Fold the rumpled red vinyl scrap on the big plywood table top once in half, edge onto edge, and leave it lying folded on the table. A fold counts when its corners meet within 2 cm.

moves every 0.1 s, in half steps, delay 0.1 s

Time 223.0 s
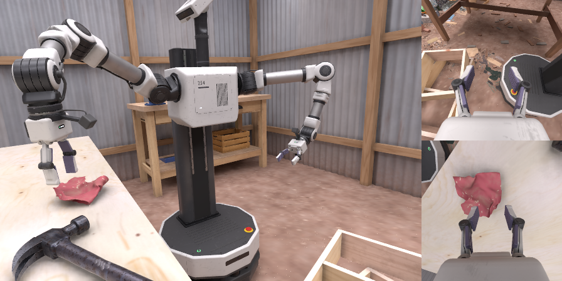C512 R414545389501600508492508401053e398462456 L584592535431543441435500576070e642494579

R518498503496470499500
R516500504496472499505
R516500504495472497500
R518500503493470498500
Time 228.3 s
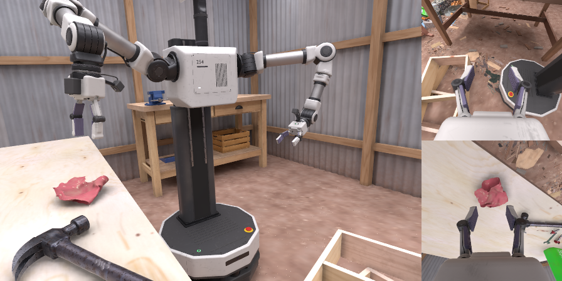C512 R424524404487599492587507451058e388436465 L584569535431543441435500576070e642471579

R495500504485530513500
R495502505484530511500
R495500505482530511500
R495500505482530511500
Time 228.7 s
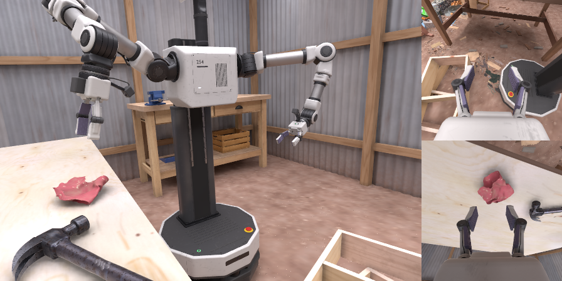C512 R423525405476596485572507431058e391434464 L584569535431543441435500576070e642471579

R495500505482530509495
R495500505482530509500
R495500505479530508491
R495500505477528508500
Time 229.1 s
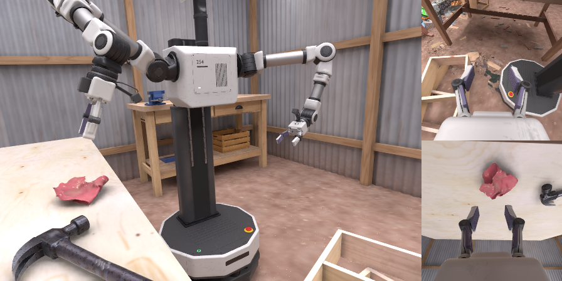C512 R423524406464591479554501416050e395431463 L584569535431543441435500576070e642471579

R495500505477528508496
R495504505477528508500
R495508505477526506497
R495518505474524505500
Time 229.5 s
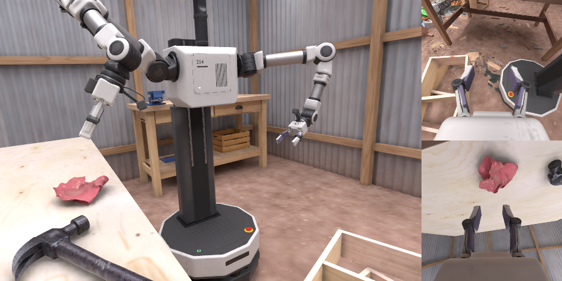C512 R422525407454584472535489407042e401428461 L584569535431543441435500576070e642471579

R495524505472524504496
R495526505471522502500
R496524507471520500496
R496524507468520496500
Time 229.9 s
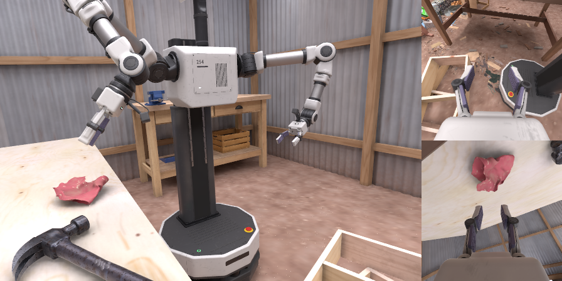C512 R422530408446576464520470407035e407429457 L584569535431543441435500576070e642471579

R495526505468518496497
R493526506468516496500
R495526505467516495496
R496526507467516493500
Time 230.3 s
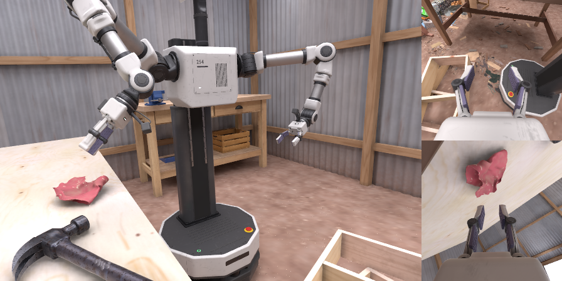C512 R421535410442567454507448415027e412433453 L584569535431543441435500576070e642471579

R494524508467514493500
R493524506466512491500
R493526506466512491500
R493526506466510489500
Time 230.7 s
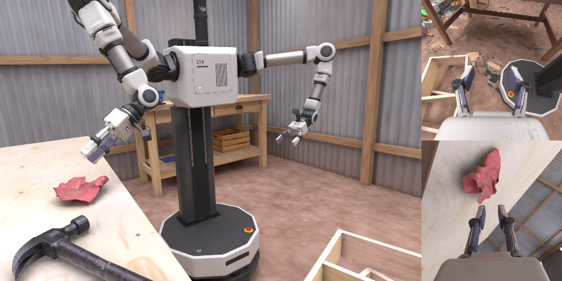C512 R420541411441558444494428431026e417438448 L584569535431543441435500576070e642471579

R495524505466510489500
R495524505467510486500
R493526506467508486500
R493524506467506486500
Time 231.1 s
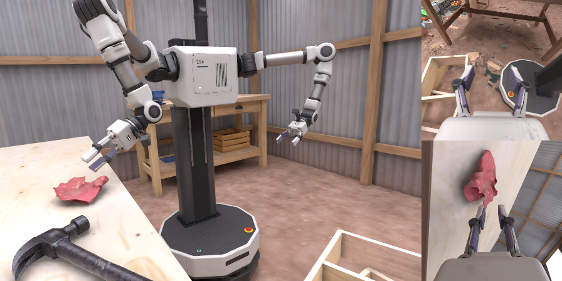C512 R420546412441548435483414452026e423446443 L584569535431543441435500576070e642471579

R492524502469506486500
R485520492481504491500
R480516481
R478514479
